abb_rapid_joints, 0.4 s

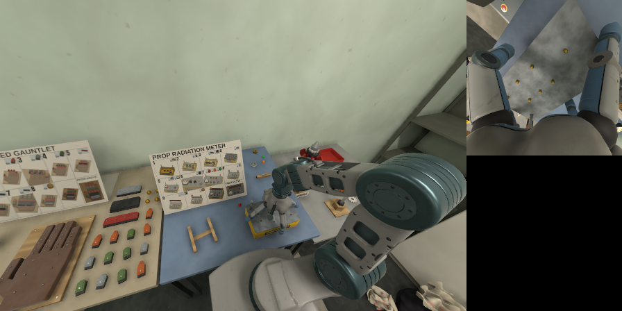R joints 93 -105 1 138 0 41 11, 302 -113 64, 0 1 -100, 100 2 0, 145, tips 0 -81 157, 117 0 144, 0 83 157, -119 0 143. Torso joints 591. Base. Camera 20 142 724, 71 -19 -68, -25 -97 0
MoveAbsJ [93.3,-104.7,1.4,137.8,-0.5,40.7,10.8], vmax, fine, tool0;
g_MoveTo 144.7;
Set_thumb [0.0,-80.8,157.2];
Set_index [117.1,0.0,144.3];
Set_middle [0.0,82.9,157.2];
Set_ring [-118.8,0.0,142.9];
Set_torso [590.7];
Set_base [0.0,0.0,0.0];

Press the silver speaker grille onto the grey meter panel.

MoveAbsJ [93.2,-104.9,1.1,137.8,-0.2,41.0,10.9], vmax, fine, tool0;
g_MoveTo 143.2;
Set_thumb [0.0,-81.9,157.1];
Set_index [123.5,0.0,138.8];
Set_middle [0.0,81.3,157.3];
Set_ring [-123.4,0.0,139.0];
